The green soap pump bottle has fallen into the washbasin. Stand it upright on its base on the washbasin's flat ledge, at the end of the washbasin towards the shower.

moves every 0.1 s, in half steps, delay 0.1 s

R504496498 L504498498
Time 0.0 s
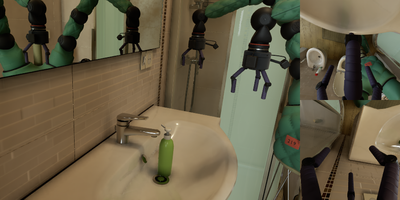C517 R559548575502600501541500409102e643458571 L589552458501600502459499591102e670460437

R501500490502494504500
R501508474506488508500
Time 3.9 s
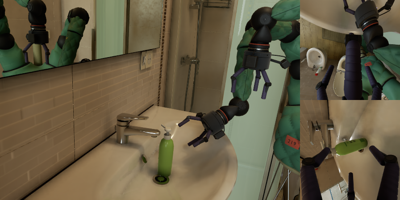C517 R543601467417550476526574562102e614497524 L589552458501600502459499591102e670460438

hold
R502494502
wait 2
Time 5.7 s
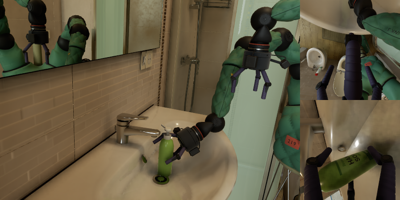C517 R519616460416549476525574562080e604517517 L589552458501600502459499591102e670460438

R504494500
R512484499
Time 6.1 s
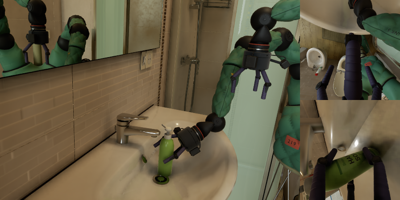C517 R521615460416549476526574562073e604516517 L589552457501600502459499591102e670460438

R554426495
R560420495
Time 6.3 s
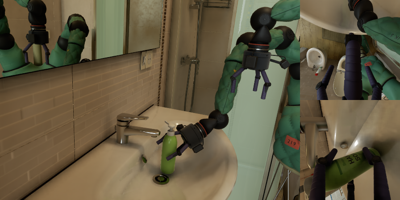C517 R525610459416549476525574562073e607510518 L589552458501600502459499591102e670460438

R554424495
R536446496
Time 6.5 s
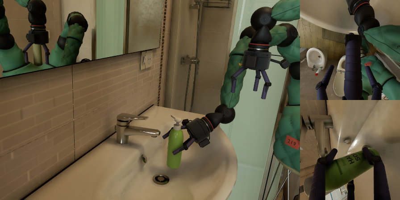C517 R530603459416549476525574562073e610504519 L589552458501600502459499591102e670460438

hold
L502498500
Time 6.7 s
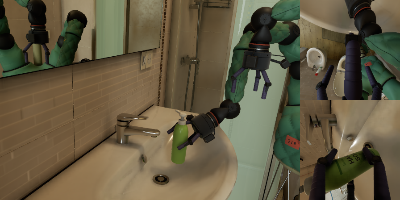C517 R532601459416549476526574562073e611501519 L589552458501600502459499591102e670460438

hold
hold
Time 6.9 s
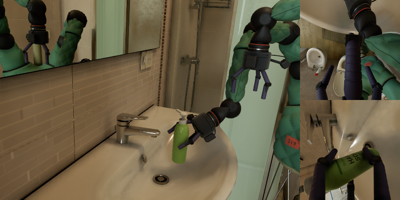C517 R532601459416549476526574562073e611501519 L589552457501600502459499591102e669460438

hold
hold
R511484523500504500500
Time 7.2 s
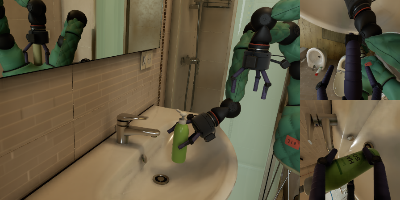C517 R532600459416549476525574562073e611501519 L589552458501600502459499591102e670460438

R521472549500510500500e505470522
R535458580500518500500
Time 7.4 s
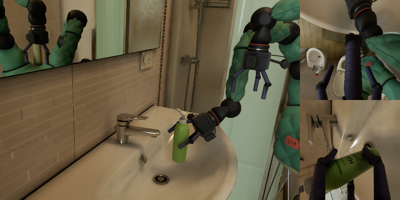C517 R533599462416549478527574562073e612499521 L589552457501600502459499591102e670460438

R542452598500522500500
R546446612500526500500
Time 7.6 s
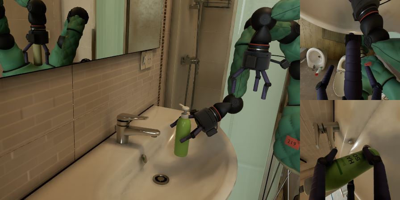C517 R536595469414549483530574560073e614494524 L589552458501600502459499591102e670460438

R545446618500528500500
R541450624500530500500
